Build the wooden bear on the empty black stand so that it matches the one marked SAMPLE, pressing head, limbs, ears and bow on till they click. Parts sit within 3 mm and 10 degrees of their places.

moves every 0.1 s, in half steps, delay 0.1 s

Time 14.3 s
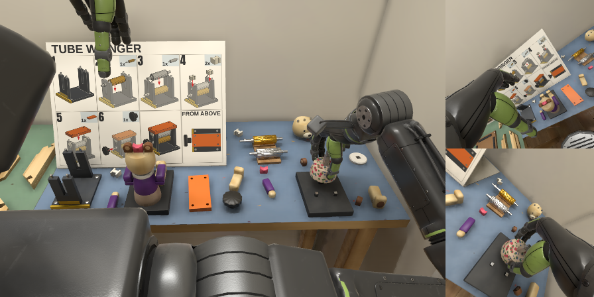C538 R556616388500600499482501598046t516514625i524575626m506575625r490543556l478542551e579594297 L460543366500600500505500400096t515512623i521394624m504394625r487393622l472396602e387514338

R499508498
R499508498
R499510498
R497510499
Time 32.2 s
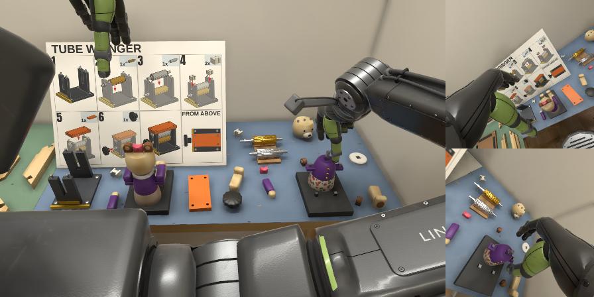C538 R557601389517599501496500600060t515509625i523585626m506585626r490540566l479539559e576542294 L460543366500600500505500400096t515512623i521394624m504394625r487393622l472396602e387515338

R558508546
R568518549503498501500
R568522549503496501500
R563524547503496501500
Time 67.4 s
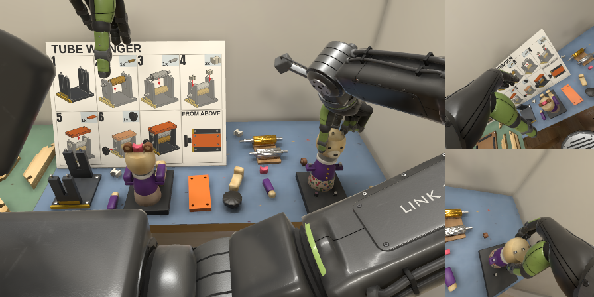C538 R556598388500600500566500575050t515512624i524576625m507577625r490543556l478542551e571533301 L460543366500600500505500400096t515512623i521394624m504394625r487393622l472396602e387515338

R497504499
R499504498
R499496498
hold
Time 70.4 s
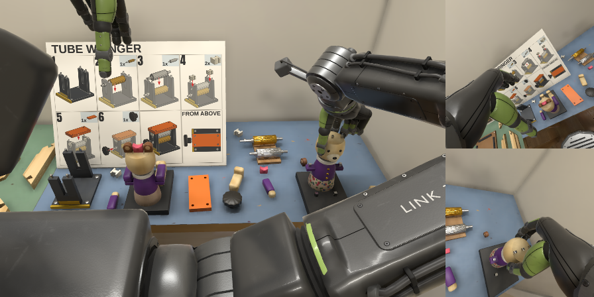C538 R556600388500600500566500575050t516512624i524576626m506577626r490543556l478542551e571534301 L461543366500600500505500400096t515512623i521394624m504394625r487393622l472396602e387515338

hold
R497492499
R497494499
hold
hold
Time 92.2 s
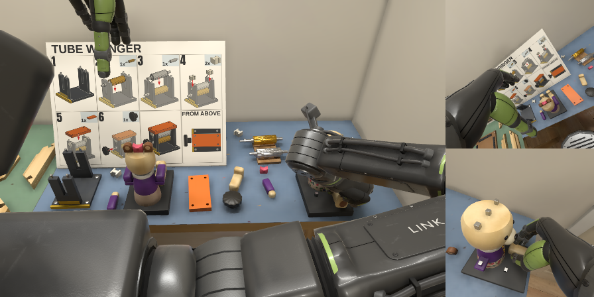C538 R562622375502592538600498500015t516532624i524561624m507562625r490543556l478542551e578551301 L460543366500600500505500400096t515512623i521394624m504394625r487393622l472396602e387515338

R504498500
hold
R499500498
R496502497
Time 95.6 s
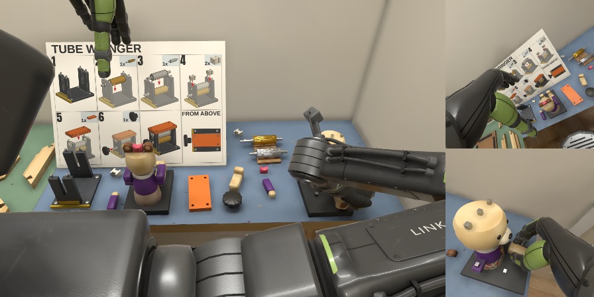C538 R562623374502590544600498500015t517532624i524562625m507562625r490543556l478542551e578550299 L460543366500600500505500400096t515512623i521394624m504394625r487393622l472396602e387515338

R497500502
R498500501
R502498499
hold
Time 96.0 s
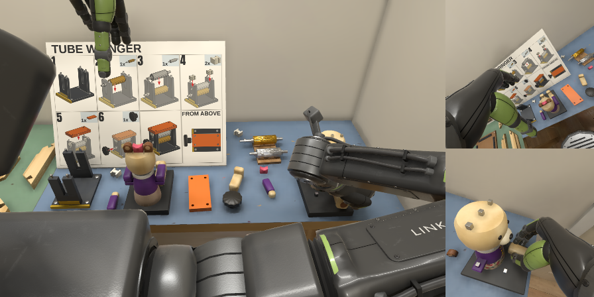C538 R562622375502590543600498500015t516532624i524561625m507562625r490543556l478542551e578551299 L460543366500600500505500400096t515512623i521394624m504394625r487393622l472396602e387515338

hold
R498496497
R498498497
R497502499
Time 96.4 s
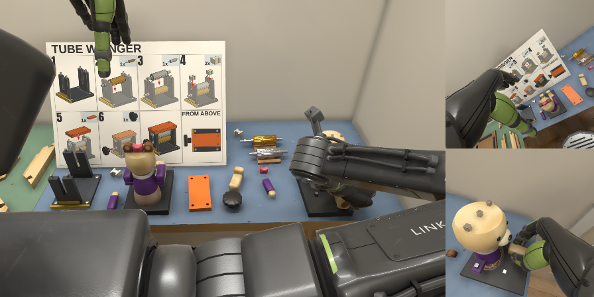C538 R563622374502590543600498500015t516532624i524561625m507562625r490543556l478542551e578550298 L460543366500600500505500400096t515512623i521394624m504394625r487393622l472396602e387515338

R498504501
R498506501
hold
R497504502
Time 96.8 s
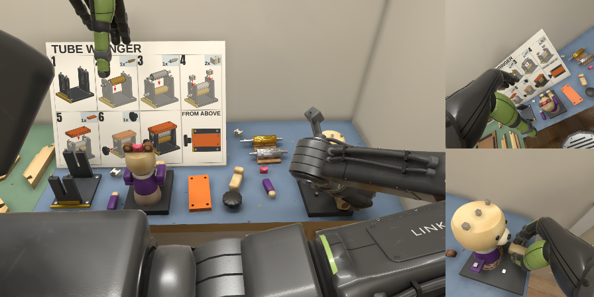C538 R563622374502590543600498500015t516532624i524561625m507562625r490543556l478542551e578550298 L460543366500600500505500400096t515512623i521394624m504394625r487393622l472396602e387515338

R496502500
R496502500498500501500
R494500501
R492498502
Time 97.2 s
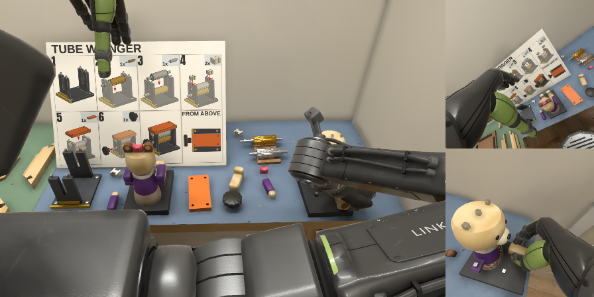C538 R563622374502590543600498500015t516532624i524561625m507562625r490543556l478542551e578550298 L461543366500600500505500400096t515512623i521394624m504394625r487393622l472396602e387515338

R492500502
hold
R498498501
R499500503i499491497
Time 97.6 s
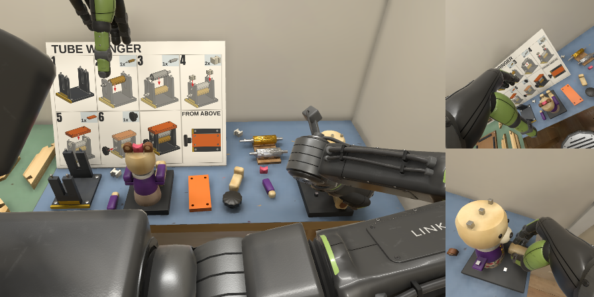C538 R562622374502590543600498500015t516532624i524561625m507562625r490543556l478542551e579551299 L460543366500600500505500400096t515512623i521394624m504394625r487393622l472396602e387515338

R498502501
R498504501
R500504500
hold
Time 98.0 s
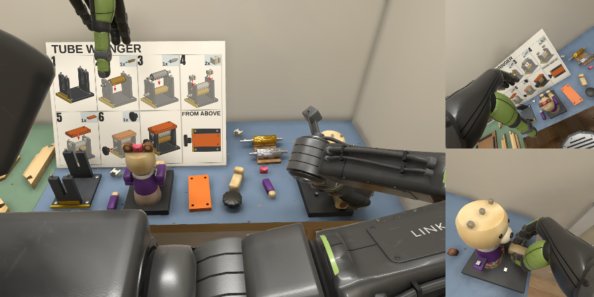C538 R562622374502590543600498500015t516532624i525561625m508562625r490543556l478542551e579552299 L460543366500600500505500400096t515512623i521394624m504394625r487393622l472396602e387515338

hold
R500500504
hold
R502500503
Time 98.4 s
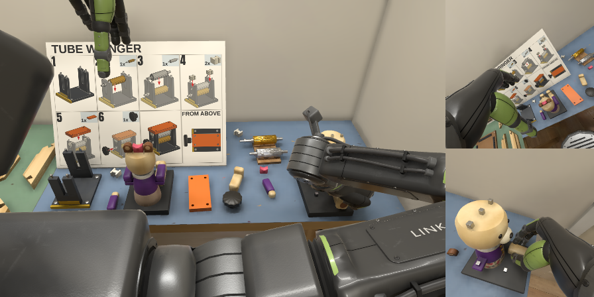C538 R562622375502590543600498500015t516532624i525561625m508562625r490543556l478542551e579551299 L460543366500600500505500400096t515512623i521394624m504394625r487393622l472396602e387515338

R503498501
hold
R500496500
hold
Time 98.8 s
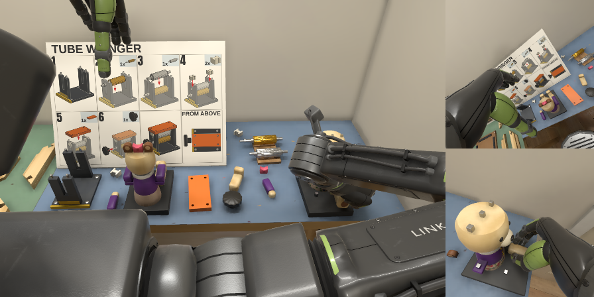C538 R563622375501590543600498500015t516532624i525561625m508562625r490543556l478542551e579551299 L460543366500600500505500400096t515512623i521394624m504394625r487393622l472396602e387515338

R500500500
R499502498
R499504498
R497506499
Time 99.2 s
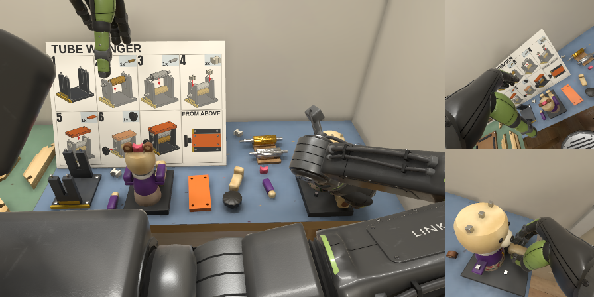C538 R563622375502590543600498500015t516532624i525561625m508562625r490543556l478542551e579551299 L460543366500600500505500400096t515512623i521394624m504394625r487393622l472396602e387515338

R496506497
R497506499
R500506500
hold
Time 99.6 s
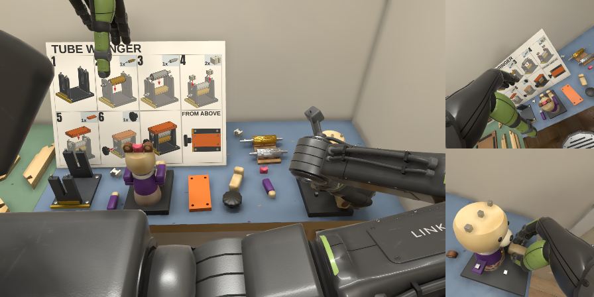C538 R563623375502590543600498500015t516532624i525561625m508562625r490543556l478542551e579551299 L460543366500600500505500400096t515512623i521394624m504394625r487393622l472396602e387515338

hold
hold
hold
R497504499496500500500
R497502499495500498500
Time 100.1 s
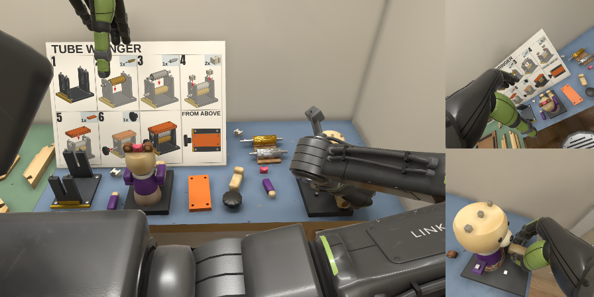C538 R563623375502590543600498500015t516532624i525561625m508562625r490543556l478542551e579551298 L460543366500600500505500400096t515512623i521394624m504394625r487393622l472396602e387515338

R498502501495500498500
R497500499494500501500
R497500499494500501500
R497502499495498498500
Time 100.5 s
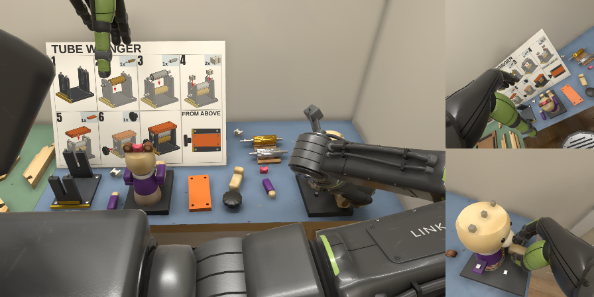C538 R563622375502592540600498500015t516532624i525561625m508562625r490543556l478542551e579552299 L460543366500600500505500400096t515512623i521394624m504394625r487393622l472396602e387515338

R496500500495498498500
R496500500496500500500t502529488
hold
hold
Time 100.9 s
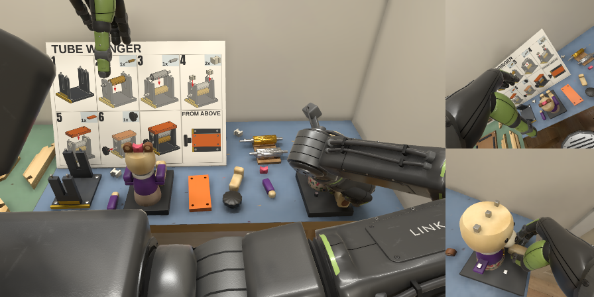C538 R563622375502593537600498500015t516532624i525561625m508562625r490543556l478542551e579552300 L460543366500600500505500400096t515512623i521394624m504394625r487393622l472396602e387515338

hold
hold
R495500498
hold
hold
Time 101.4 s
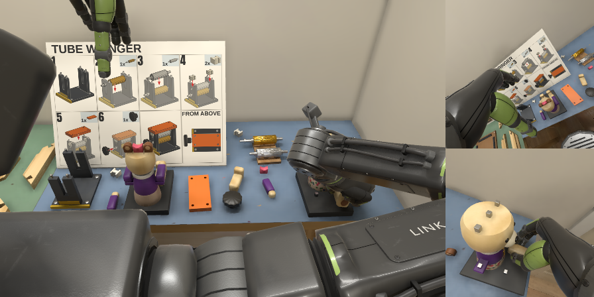C538 R562622375502593537600498500015t516532624i525561625m508562625r490543556l478542551e579552300 L460543366500600500505500400096t515512623i521394624m504394625r487393622l472396602e387515338

R496502497
hold
R495500498
hold
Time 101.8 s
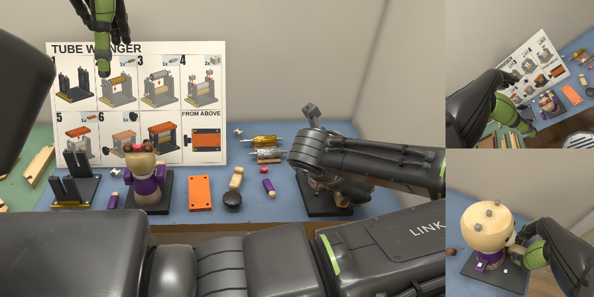C538 R562622375502593537600498500015t517532624i525561625m508562625r490543556l478542551e579552301 L460543366500600500505500400096t515512623i521394624m504394625r487393622l472396602e387515338

hold
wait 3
R495500498
hold
hold
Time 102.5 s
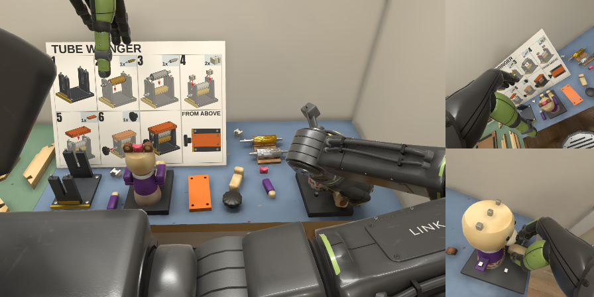C538 R562622375502593537600498500015t517532624i525561625m508562625r490543556l478542551e579553301 L460543366500600500505500400096t515512623i521394624m504394625r487393622l472396602e387515338

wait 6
R498500497
hold
R496500497
hold
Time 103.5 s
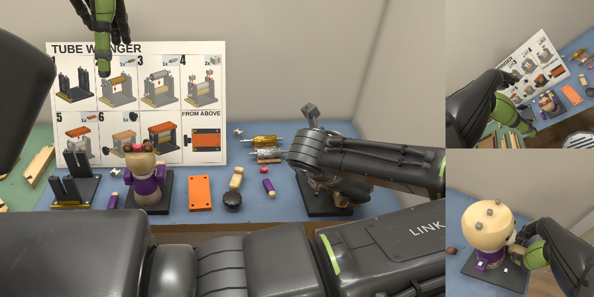C538 R562622375502593537600498500015t517532624i525561625m508562625r490543556l478542551e579553301 L460543366500600500505500400096t515512623i521394624m504394625r487393622l472396602e387515338

hold
hold
R497500495
hold
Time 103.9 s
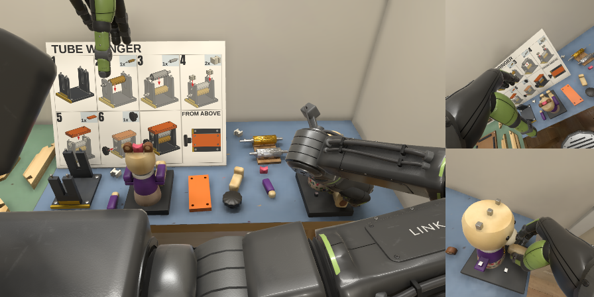C538 R562622375502593537600498500015t517532624i525561625m508562625r490543556l478542551e579553301 L460543366500600500505500400096t515512623i521394624m504394625r487393622l472396602e387515338

hold
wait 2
Rm497483491
hold
hold
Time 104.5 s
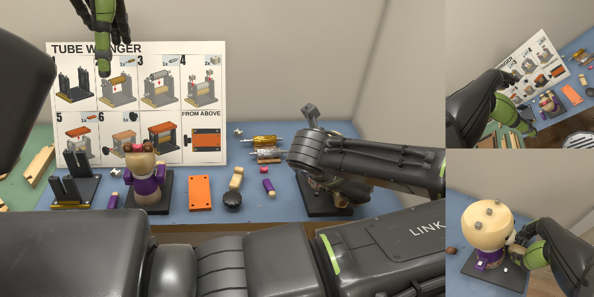C538 R562622375502593537600498500015t517532624i525562625m506562625r490543556l478542551e579553300 L460543366500600500505500400096t515512623i521394624m504394625r487393622l472396602e387515338

Rt500529488m501485493
R498502497
hold
hold
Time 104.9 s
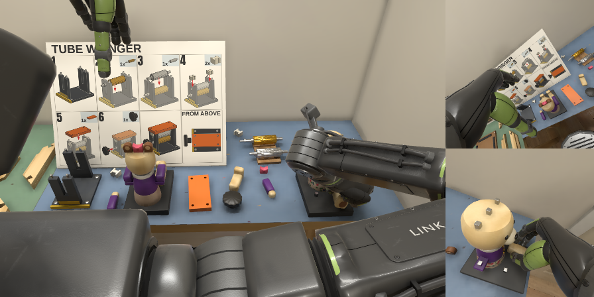C538 R562622375502593537600498500015t517533624i525562625m506563625r490543556l478542551e579553300 L460543366500600500505500400096t515512623i521394624m504394625r487393622l472396602e387515338

R497502499t499528488m499483491
hold
R500502500
hold
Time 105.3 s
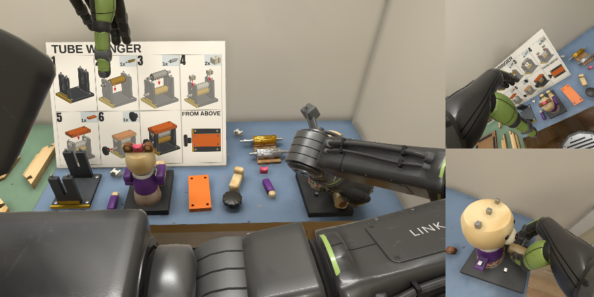C538 R562622375502593537600498500015t517533624i525562625m506563625r490543556l478542551e579553301 L460543366500600500505500400096t515512623i521394624m504394625r487393622l472396602e387515338

hold
hold
R499502498
Rt498528488m499484492
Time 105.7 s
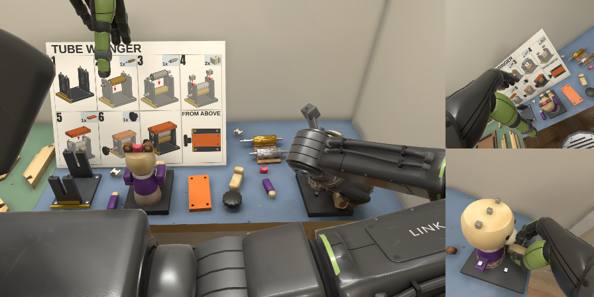C538 R562623375502593537600498501015t517533624i525562625m506563625r490543556l478542551e579553301 L460543366500600500505500400096t515512623i521394624m504394625r487393622l472396602e387515338

hold
hold
R499500498
R499504498497500499500
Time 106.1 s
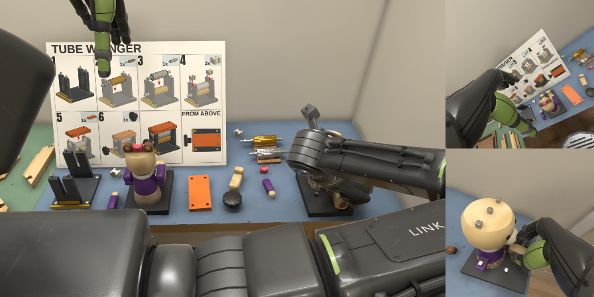C538 R562623375502593537600498501015t516533624i525562625m504563625r490543556l478542551e579553301 L460543366500600500505500400096t515512623i521394624m504394625r487393622l472396602e387515338

R498508501495498498500
R498508501493498499500
R500508500494498501500
R500508500496500500500
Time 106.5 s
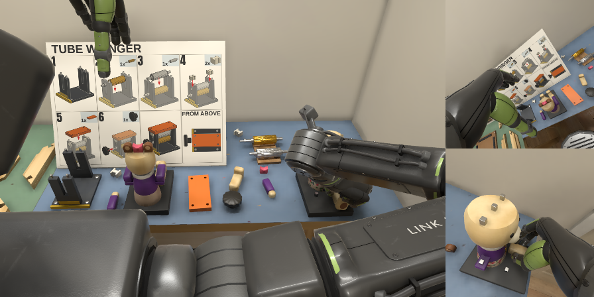C538 R562624375502594534600498502015t515533624i525562625m504563625r490543556l478542551e579554302 L460543366500600500505500400096t515512623i521394624m504394625r487393622l472396602e387515338

R499508498
R499510498
R499512498
hold
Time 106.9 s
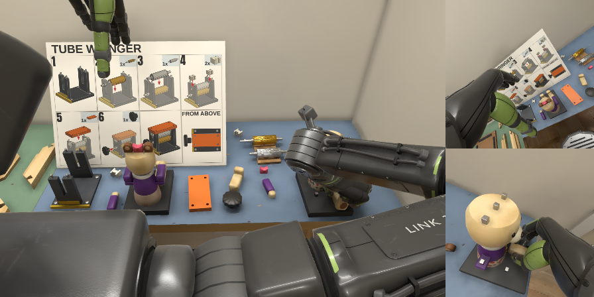C538 R562624376502594534600497502015t515533624i525562625m504563625r490543556l478542551e579554303 L460543366500600500505500400096t515512623i521394624m504394625r487393622l472396602e387515338

R499512498
hold
R499514498
hold
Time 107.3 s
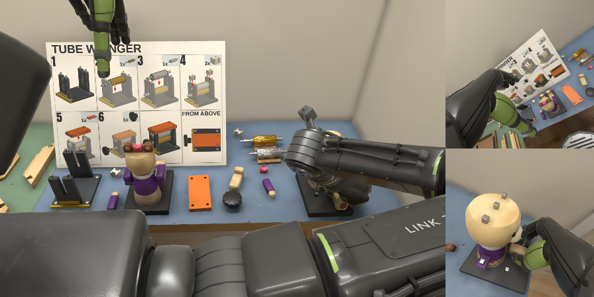C538 R562624376502594534600497502015t515532624i525561625m504563625r490543556l478542551e579554303 L460543366500600500505500400096t515512623i521394624m504394625r487393622l472396602e387515338

hold
R499512498
R499506498
R499500498
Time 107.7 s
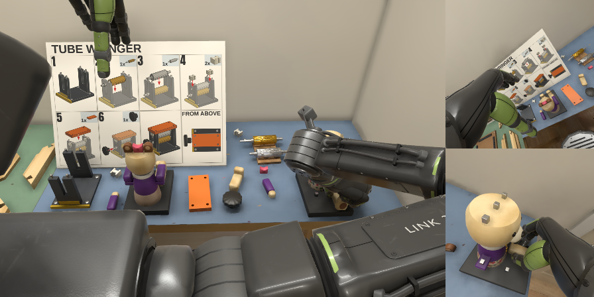C538 R562624376502594534600497502015t514532624i525561624m504563625r490543556l478542551e579554303 L460543366500600500505500400096t515512623i521394624m504394625r487393622l472396602e387515338

R499496498
R499490498
R498488497
R498486497
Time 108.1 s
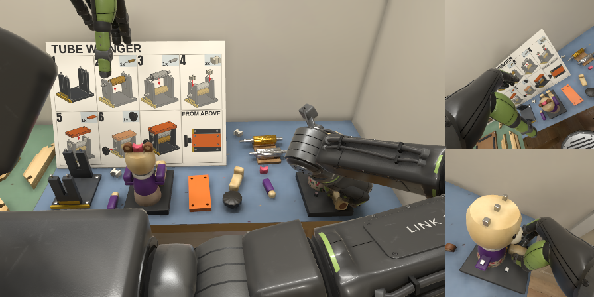C538 R562624376501594533600498502015t514532624i525560624m504563625r490543556l478542551e579554302 L461543366500600500505500400096t515512623i521394624m504394625r487393622l472396602e387515338

R499488498
R499492498
Ri498493497m501482490
Rt501517494i499498500m501484493
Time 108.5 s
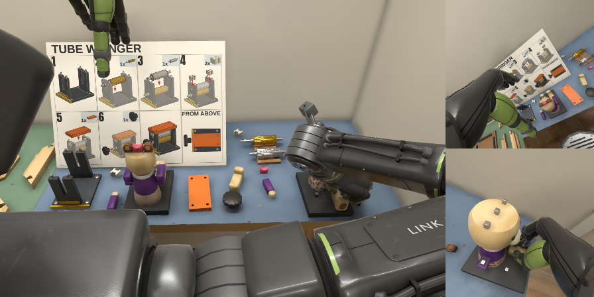C538 R562622375502594533600497502006t514538622i524556623m504562624r490543556l478542551e579553302 L460543366500600500505500400096t515512623i521394624m504394625r487393622l472396602e387515338

Rt503516494i498496499m501490496r500500501
Rt503518493m500489496l501499501
Rt503516494i499497499m500491497
Rt502510497i499500500m500493498r500499502l501499501
R498498501500500500500t502504499i500502501m500496499l500499502
Rt501502499i500504501m500497499r500499503l500499503
Ri501503501r500499503
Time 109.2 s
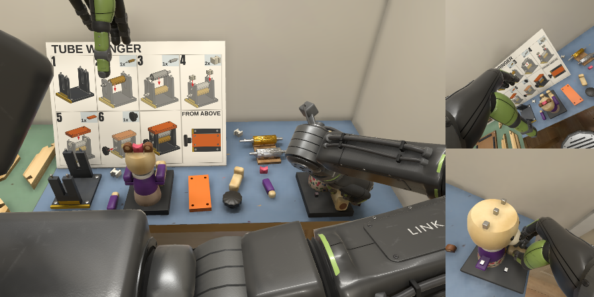C538 R562622375502594533600498502006t515538623i522556624m506562625r490542558l479541552e579553302 L460543366500600500505500400096t515512623i521394624m504394625r487393622l472396602e387515338

Rt500503499i501501500m500496499r500499503l501500502
R497498499l501500502
hold
hold
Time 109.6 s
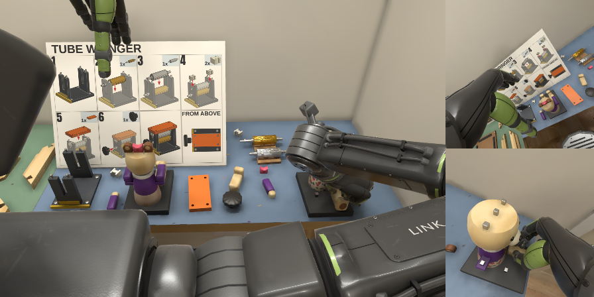C538 R562622375502594533600498502008t515537623i524558624m506561625r490541561l479540555e579553302 L461543366500600500505500400096t515512623i521394624m504394625r487393622l472396602e387515338

R498498501r500500501
hold
Rt500501500m500498499
Rt500499500m500501500r500500499
Rt500497500i500503500m500503500
Rt500495500i500505500m500505500
Rt500488501i500509501m500509500r500500501l500500501
Ri500509501m500507500r500500502l500500502
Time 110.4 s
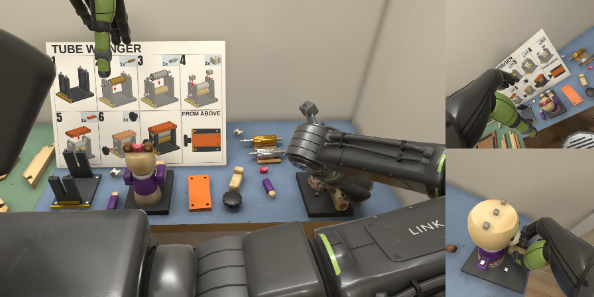C538 R562622375502594533600498502012t515535623i524560624m506564625r490541562l479540556e579553302 L460543366500600500505500400096t515512623i521394624m504394625r487393622l472396602e387515338

Rt500492501m500504500
Rr500500502
Rt500498500i500502500r500500502l500499501
hold
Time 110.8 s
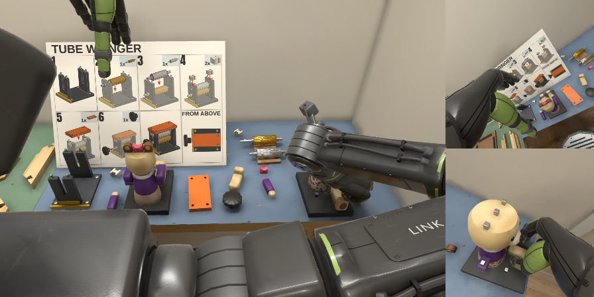C538 R562622375502594533600498502031t515524624i524569625m506571625r491541564l479540558e579553302 L460543366500600500505500400096t515512623i521394624m504394625r487393622l472396602e387515338

Rl500499501
hold
Rr500500501
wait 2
R498488497
R500472491
R495458487500494500500
